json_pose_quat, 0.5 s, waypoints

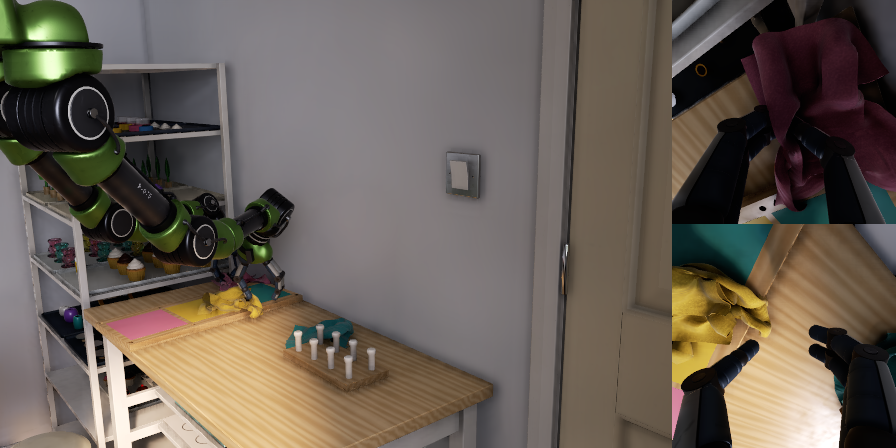R 615 113 854, 13 0 -99, 65 -75 9, 55, tips 0 -37 146, 12 35 147, -12 35 147. L 685 449 800, 0 18 -98, 82 -57 -10, 0, tips 0 7 145, 12 -4 146, -12 -4 146. Base. Camera -204 -1303 1383, 59 78 -21, 80 -60 -3
{"right": {"position": [0.615, 0.113, 0.854], "rotation": [0.023, 0.934, 0.351, 0.062], "gripper": 0.055, "thumb": [0.000, -0.037, 0.146], "index": [0.012, 0.035, 0.147], "middle": [-0.012, 0.035, 0.147]}, "left": {"position": [0.685, 0.449, 0.800], "rotation": [0.078, -0.884, -0.459, -0.042], "gripper": 0.000, "thumb": [0.000, 0.007, 0.145], "index": [0.012, -0.004, 0.146], "middle": [-0.012, -0.004, 0.146]}, "base": [0.000, 0.000, 0.000]}

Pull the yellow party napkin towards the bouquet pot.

{"right": {"position": [0.608, 0.132, 0.828], "rotation": [0.051, 0.775, 0.626, 0.064], "thumb": [0.000, -0.036, 0.146], "index": [0.012, 0.036, 0.147]}, "left": {"position": [0.685, 0.450, 0.800], "thumb": [0.000, -0.010, 0.137], "index": [0.012, 0.007, 0.140], "middle": [-0.012, 0.008, 0.140]}}
